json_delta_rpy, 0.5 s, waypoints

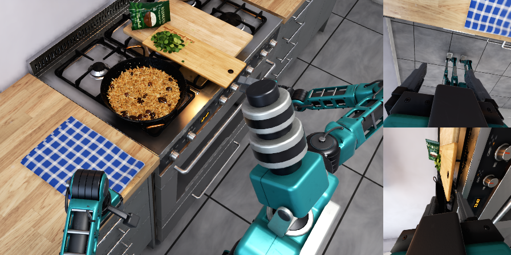R 405 -486 976, 98 13 -17, -13 -28 -95, 46. L 382 241 1130, 0 0 -100, 0 -100 0, 94. Camera 43 445 2038, 30 -50 -81, -82 -57 5

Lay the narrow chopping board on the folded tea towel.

{"right": {"position": {"x": 2.3, "y": -28.9, "z": -15.4}, "rotation": {"roll": 13.4, "pitch": -6.6, "yaw": -7.3}, "grip": 0.45}, "left": {"position": {"x": -2.9, "y": 16.1, "z": -0.3}, "rotation": {"roll": 0.1, "pitch": 0.0, "yaw": 0.0}}}
